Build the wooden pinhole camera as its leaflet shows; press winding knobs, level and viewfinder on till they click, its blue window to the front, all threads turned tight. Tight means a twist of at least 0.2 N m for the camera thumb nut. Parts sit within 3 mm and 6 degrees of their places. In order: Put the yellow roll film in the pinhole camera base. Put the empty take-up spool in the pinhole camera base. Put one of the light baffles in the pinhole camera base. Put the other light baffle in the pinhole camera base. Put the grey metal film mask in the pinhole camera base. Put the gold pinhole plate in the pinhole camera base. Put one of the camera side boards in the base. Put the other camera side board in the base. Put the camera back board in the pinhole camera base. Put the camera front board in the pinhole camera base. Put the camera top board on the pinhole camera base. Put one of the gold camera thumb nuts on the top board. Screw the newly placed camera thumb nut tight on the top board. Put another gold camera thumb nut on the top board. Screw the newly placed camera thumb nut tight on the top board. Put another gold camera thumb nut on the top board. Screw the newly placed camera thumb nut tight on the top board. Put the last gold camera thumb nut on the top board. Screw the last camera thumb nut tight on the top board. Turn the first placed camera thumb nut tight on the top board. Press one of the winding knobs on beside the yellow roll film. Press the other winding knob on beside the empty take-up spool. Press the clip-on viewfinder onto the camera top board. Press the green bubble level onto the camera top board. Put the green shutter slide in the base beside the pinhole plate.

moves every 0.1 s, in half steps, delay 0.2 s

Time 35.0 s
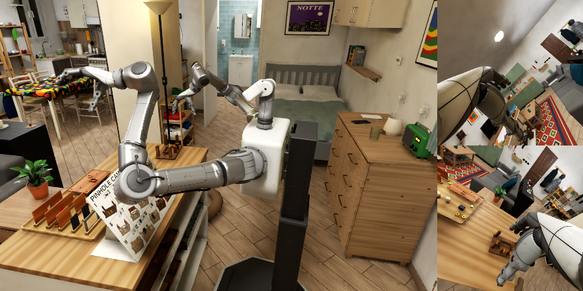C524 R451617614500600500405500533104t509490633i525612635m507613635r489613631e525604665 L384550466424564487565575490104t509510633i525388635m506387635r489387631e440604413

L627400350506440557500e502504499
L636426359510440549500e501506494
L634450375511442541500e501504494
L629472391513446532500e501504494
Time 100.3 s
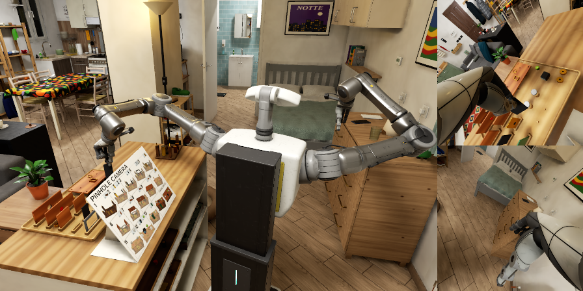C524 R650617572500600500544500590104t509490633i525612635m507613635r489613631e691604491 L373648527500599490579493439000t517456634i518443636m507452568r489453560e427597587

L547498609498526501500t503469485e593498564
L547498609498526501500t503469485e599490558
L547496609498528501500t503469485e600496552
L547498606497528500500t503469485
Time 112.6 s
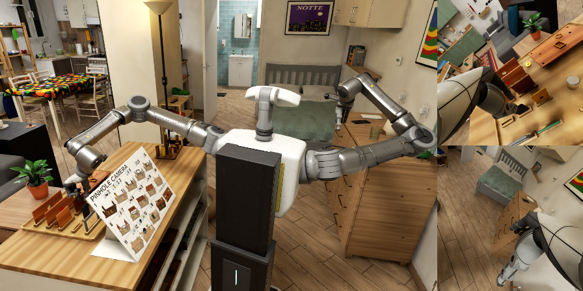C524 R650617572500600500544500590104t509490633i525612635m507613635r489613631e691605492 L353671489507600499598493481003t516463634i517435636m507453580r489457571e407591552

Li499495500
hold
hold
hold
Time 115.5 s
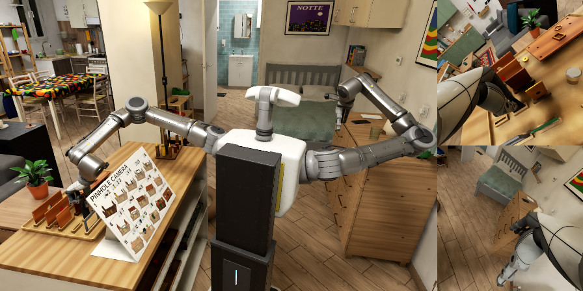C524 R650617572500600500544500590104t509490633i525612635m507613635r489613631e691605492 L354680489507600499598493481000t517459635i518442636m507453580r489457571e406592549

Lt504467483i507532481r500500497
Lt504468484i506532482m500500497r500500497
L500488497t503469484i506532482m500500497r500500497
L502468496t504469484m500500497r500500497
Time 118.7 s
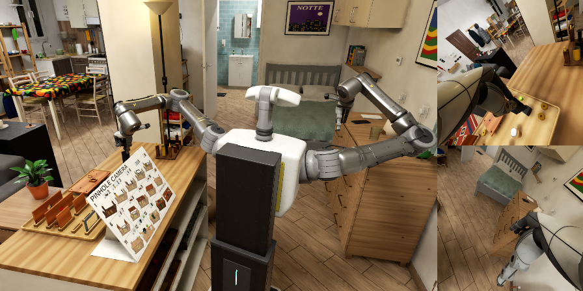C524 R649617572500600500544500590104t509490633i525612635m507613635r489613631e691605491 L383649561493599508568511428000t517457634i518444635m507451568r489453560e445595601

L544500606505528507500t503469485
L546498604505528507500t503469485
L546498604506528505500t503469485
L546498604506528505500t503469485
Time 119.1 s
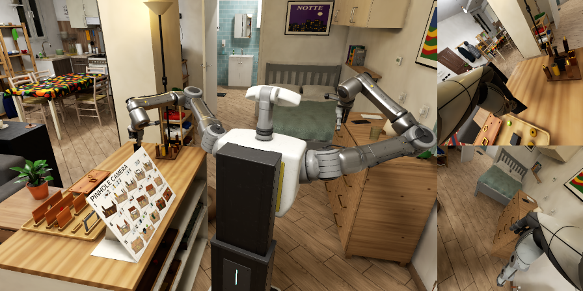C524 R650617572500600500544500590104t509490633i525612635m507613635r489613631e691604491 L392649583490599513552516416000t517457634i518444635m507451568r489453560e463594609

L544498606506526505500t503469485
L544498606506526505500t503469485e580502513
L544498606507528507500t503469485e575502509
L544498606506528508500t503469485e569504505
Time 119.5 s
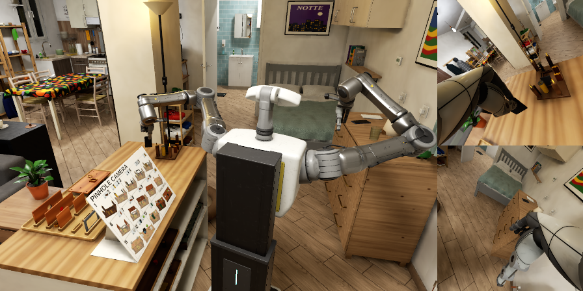C524 R650617572500600500544500590104t509490633i525612635m507613635r489613631e691604491 L402648605490598518535520408000t517457634i518444635m507451568r489453560e480595614

L545498603505526507500t503469485
L544498606506526505500t503469485
L544498606507528507500t503469485
L543498604506528508500t503469485e544512501
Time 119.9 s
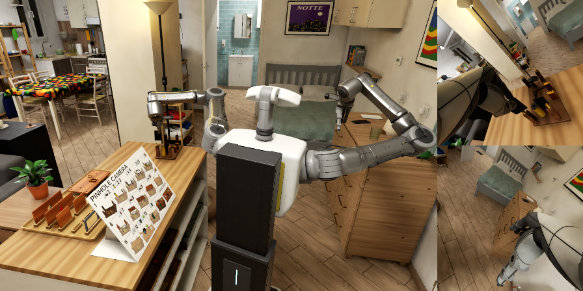C524 R650617572500600500544500590104t509490633i525612635m507613635r489613631e691604491 L411648628489597523515524404000t517457634i518444635m507451568r489453560e493596615

L543498604506528508500t503469485e539510500
L539508595506524505500t503469485
L532530578505520504500t503469485e521542505
L520552550504512502500t502469485e510558508
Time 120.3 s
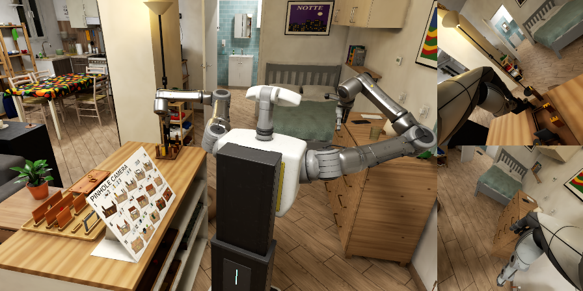C524 R650617572500600500544500590104t509490633i525612635m507613635r489613631e691604491 L420648650489595528495528404000t517457634i518444635m507451568r489453560e502598615

L508570521t502469485e505556507
L500576503t502469485e501548504
L497574495503500500500t502469485e500544503
L498560494t502469485
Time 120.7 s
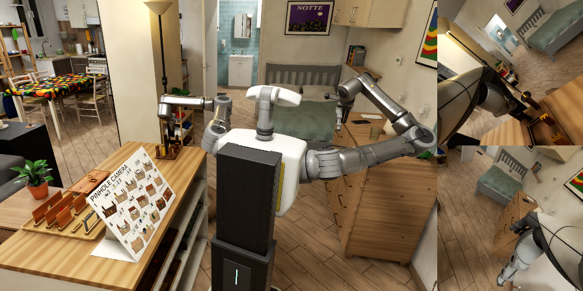C524 R650617572500600500544500590104t509490633i525612635m507613635r489613631e691604491 L424660660490595530487529405000t517457634i518444635m507451568r489453560e504607616

L499540496t502469485
L500522497t502469485
L500508497t502469485
Lt502469485
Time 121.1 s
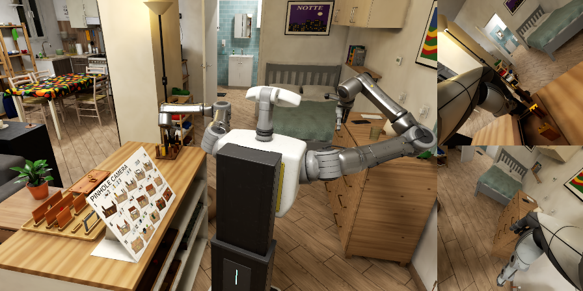C524 R650617572500600500544500590104t509490633i525612635m507613635r489613631e691605491 L424671659490594531487530405000t517457634i518444635m507451568r489453560e503615617

Lt502469485
Lt502469485
Lt502469485
Lt502469485
L499498498t502469485
Lt502469485
Lt502469485
Lt502469485
Lt502469485
Lt502469485
L497502500t502469485
L496506501t502469485
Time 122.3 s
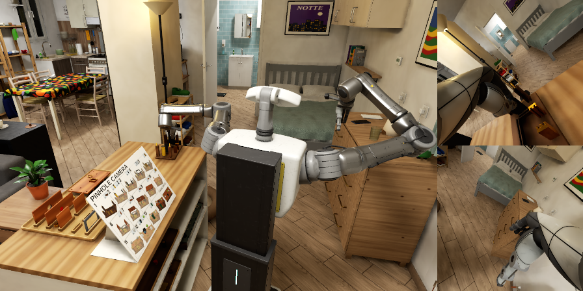C524 R650617572500600500544500590104t509490633i525612635m507613635r489613631e691605491 L424672659490594531487530405000t517457634i518444635m507451568r489453560e503616617

L494508499t502469485
L499506498501500502500t502469485
L500504497t502469485
L501502494t502469485
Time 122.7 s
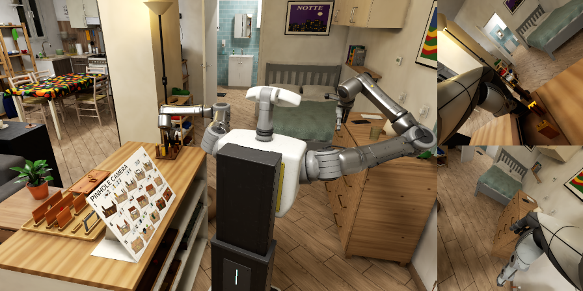C524 R650617572500600500544500590104t509490633i525612635m507613635r489613631e691605491 L423674660490594531487530405000t517457634i518444635m507451568r489453560e503617617

L500502493t502469485
L499500491t502469485
Lt502469485
L498498494497500500500t502469485
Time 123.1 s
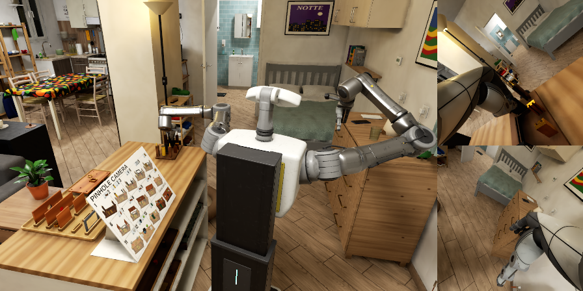C524 R650617572500600500544500590104t509490633i525612635m507613635r489613631e691605491 L423674659489594532487530406000t517457634i518444635m507451568r489453560e503618617

L500498497493498500500t502469485
L502498503488498504500t502469485
L507498510485498503500t502469485
L506500513485498503500t502469485
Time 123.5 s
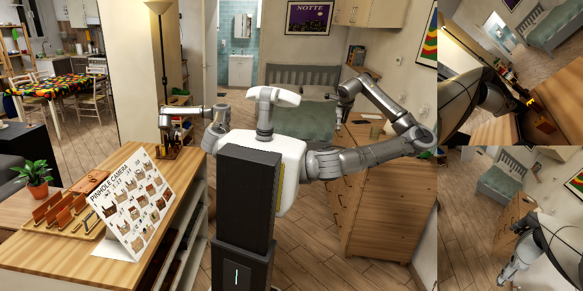C524 R650617572500600500544500590104t509490633i525612635m507613635r489613631e691605491 L423674659489595529488527405000t517457634i518444635m507451568r489453560e503618617

L505500511484498501500t502469485e514502500
L505502511484498501500t502469485e512498499
L501500512486498500500t502469485e506498501
L498498511487498495500t502469485e492500503
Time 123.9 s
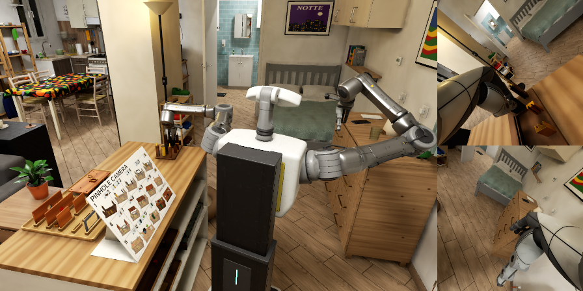C524 R650617572500600500544500590104t509490633i525612635m507613635r489613631e691604491 L424675661487598518488516402000t517457634i518444635m507451568r489453560e506619617

L494498509488498489500t502469485
L489500505492500486500t502469485
L486502500499500484500t502469485
L487502499500500486500t502469485i507533482
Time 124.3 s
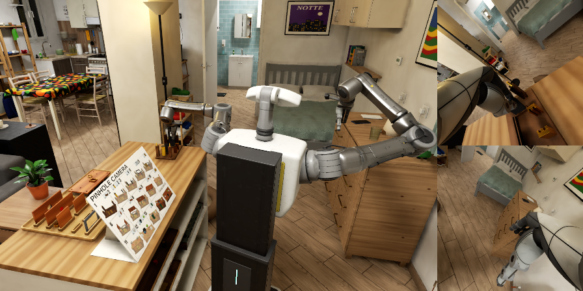C524 R650617572500600500544500590104t509490633i525612635m507613635r489613631e691604491 L424675663491599508490507401000t517457634i518444635m507451568r489453560e504618617

L492504499500500490500t502469485
L494504499498500497500t502469485
L498504501497500500500t502469485
L500504500t502469485
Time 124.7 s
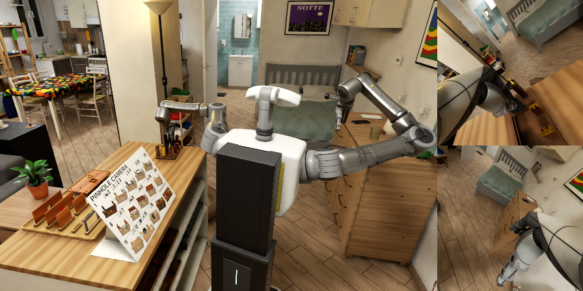C524 R650617572500600500544500590104t509490633i525612635m507613635r489613631e691604491 L422676663500600507491507401000t517457634i518444635m507451568r489453560e497617618

Lt502469485
L500500497t502469485
Lt502469485
Lt502469485
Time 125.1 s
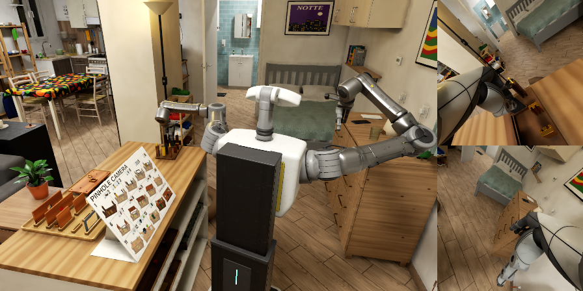C524 R650617572500600500544500590104t509490633i525612635m507613635r489613631e691604491 L422677664500600506491506401000t517457634i518444635m507451568r489453560e496618618

Lt502469485
Lt501478491i505524489
Lt500493498i501507498
Lt500501500i500499500
hold
Li500500499
Lt500500499i500500499
Lt500503499i500497499
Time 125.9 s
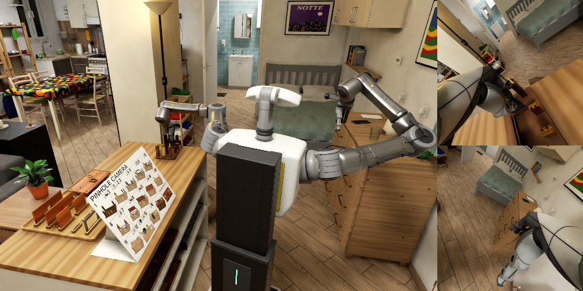C524 R650617572500600500544500590104t509490633i525612635m507613635r489613631e691604491 L422677664500600506491506401000t517460634i518442636m507451568r489453560e496618618

Lt499505500i499493500m500500502r500502503
Lt499505500m500502507r500503507
Lt499502501i499496501m500501505r500503507
L499492498t500499500m500501507r500501506
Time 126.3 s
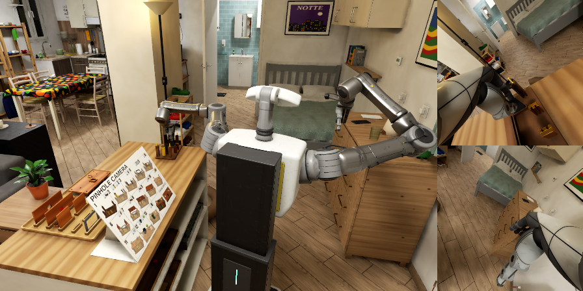C524 R650617572500600500544500590104t509490633i525612635m507613635r489613631e691604491 L422678664500600506491506401001t517462633i518439635m507451568r489454561e496618618

L499464498t500498501i500501500m500499504r500500504
L500434497t500499500m500499504r500500503
L502412496m500500502e508450497
L499406491500498500500e500446497
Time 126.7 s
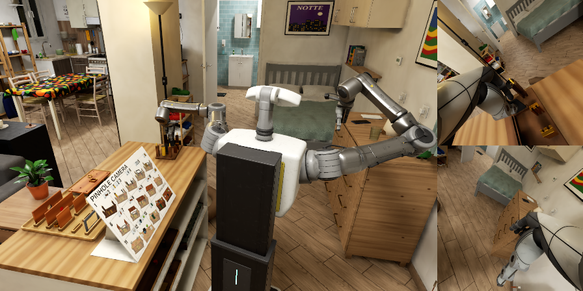C524 R650617572500600500544500590104t509490633i525612635m507613635r489613631e691604491 L421675664500600506491506401004t516464634i517435636m507452576r489456570e496617618

L492406474499494498500m500501502e504450495
L486420449498490497500e501456494
L477450418496482498500e499466496
L470478397495478496500
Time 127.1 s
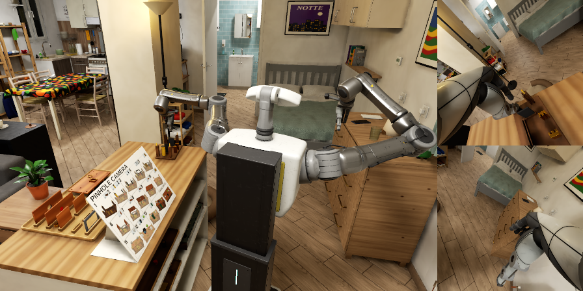C524 R650617572500600500544500590104t509490633i525612635m507613635r489613631e691604491 L421657662500600506492506400003t516463634i517436636m507453579r489457571e497606617

L467494386495476496500
L465498383494476495500
L465500383494474495500
L465500383492474496500e467496498
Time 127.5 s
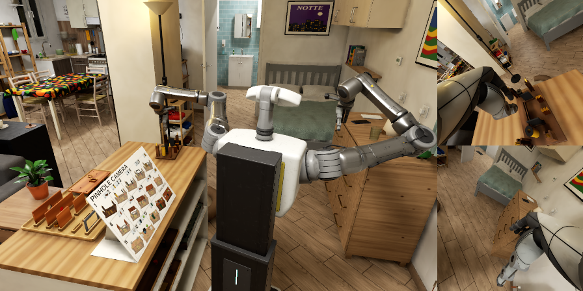C524 R650617571500600500544500590104t509490633i525612635m507613635r489613631e691604491 L416650643501600504507504400003t516463634i517436636m507453580r489457571e495601616

L465500383492474496500e462496497
L466498382492476496500e456496496
L465500380495476496500
L464500381495474496500
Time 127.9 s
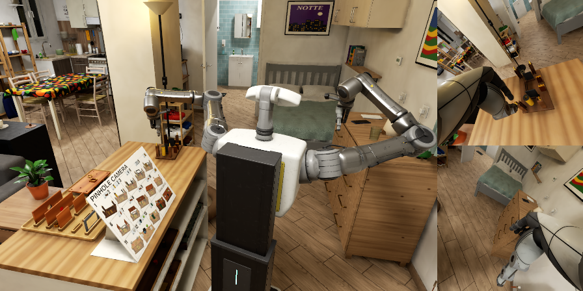C524 R650617572500600500544500590104t509490633i525612635m507613635r489613631e691604491 L409650620504600501525500403003t516463634i517436636m507453580r489457571e489600616

L464500381492474496500e438490487
L466498385492476496500e437468480
L468498384495476496500e431466475
L466498382495474496500e425482472
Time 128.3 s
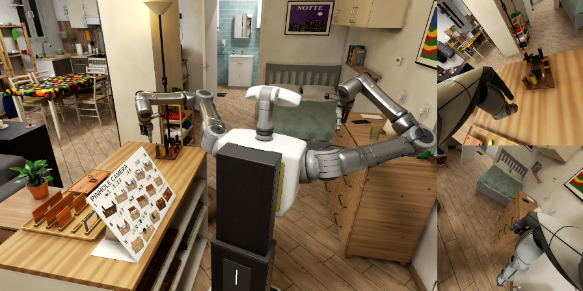C524 R650617572500600500544500590104t509490633i525612635m507613635r489613631e691604491 L402651596507600498541496409003t516463634i517436636m507453580r489457571e476598614

L465498383493474497500e425496472
L466498385492476496500
L466498385492476496500
L465498383493474497500
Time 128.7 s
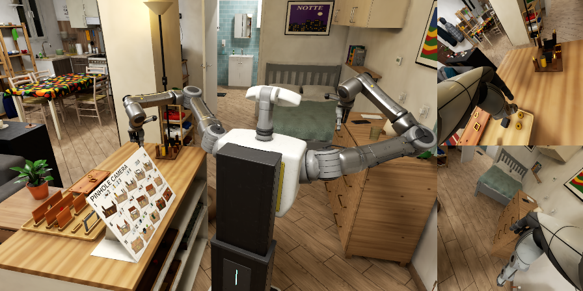C524 R650617571500600500544500590104t509490633i525612635m507613635r489613631e691604491 L395650573510599497557492418003t516463634i517436636m507453580r489457571e460593608

L465498383495474496500
L468498384495476496500
L468498384493476497500
L468498384493476497500
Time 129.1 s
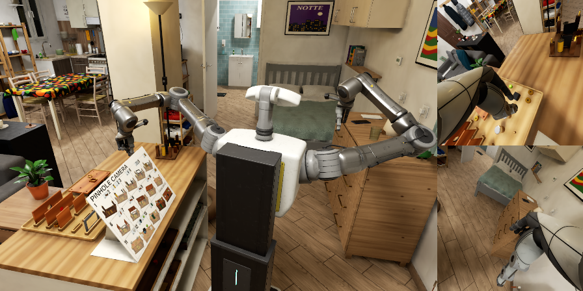C524 R650617572500600500544500590104t509490633i525612635m507613635r489613631e691604491 L388650550514599495570487430003t516463634i517436636m507453580r489457571e442592599

L468498384495474496500
L466498385493474497500
L466498382493474497500
L468500384494476499500
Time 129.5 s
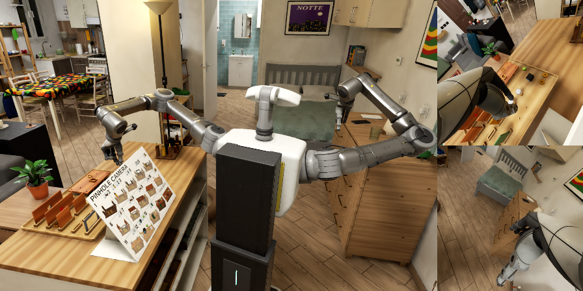C524 R650617572500600500544500590104t509490633i525612635m507613635r489613631e691605491 L381650526518598494581482444003t516463634i517436636m507453580r489457571e426591585

L468500384494476499500
L466498385493476497500
L466498385493474497500
L468504388494474499500
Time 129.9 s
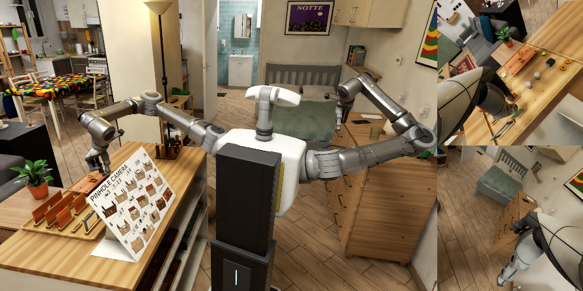C524 R649617572500600500544500590104t509490633i525612635m507613635r489613631e691605491 L374650503521598494589479459003t516463634i517436636m507453580r489457571e414590568

L471522399494478499500
L476540420496484498500
L485560450497490500500
L493570476497494502500
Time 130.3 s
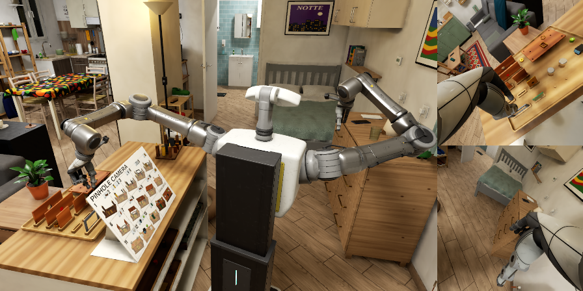C524 R650617572500600500544500590104t509490633i525612635m507613635r489613631e691605491 L368652480525597495594475476003t516463634i517436636m507453580r489457571e407589550

L495574493
L499564498498500501500
L500538500
L500512500
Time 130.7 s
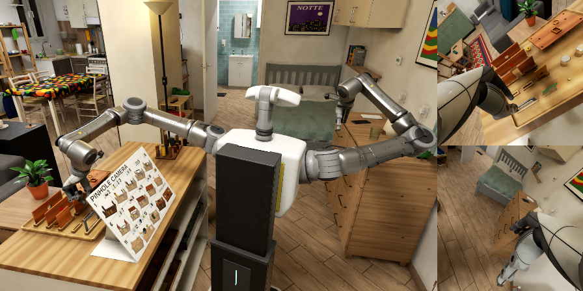C524 R650617572500600500544500590104t509490633i525612635m507613635r489613631e691605492 L365665473525597495595474481003t516463634i517436636m507453580r489457571e404591543

hold
hold
hold
Li500499500
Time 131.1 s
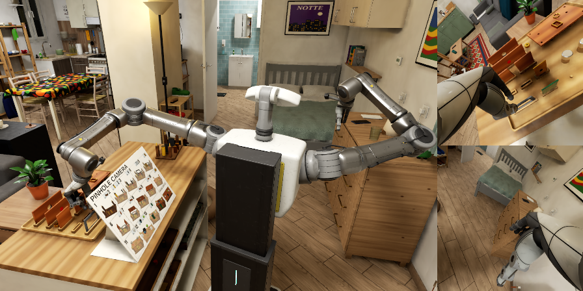C524 R649617572500600500544500590104t509490633i525612635m507613635r489613631e691605492 L365670473525597495595474481003t516463634i517436636m507453580r489457571e404591542

Lt499504500i499496500
Lt499506500i499494500
hold
Li500497500
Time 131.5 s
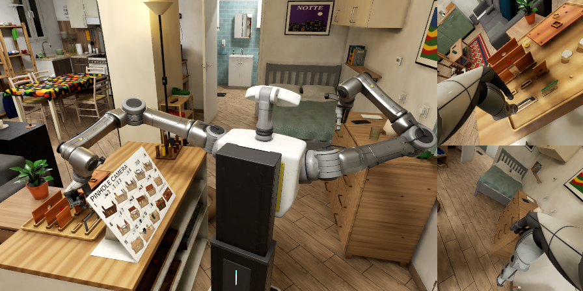C524 R649617572500600500544500590104t509490633i525612635m507613635r489613631e691605492 L365670474525597495595474481006t516465634i517433636m507453580r489457571e404591542

hold
hold
L502510496
L502528496
L502540496
